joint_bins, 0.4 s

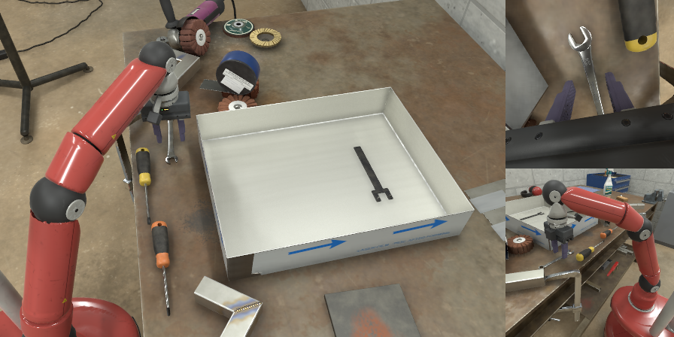R joints -47 20 -2 54 1 106 -39, 403 351 877, 0 0 -100, -99 10 0, 45. Torso joints 195. Camera 416 -489 1669, 15 65 -74, 98 -22 0

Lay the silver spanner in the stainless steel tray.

126 130 129 132 128 121 131 104 128
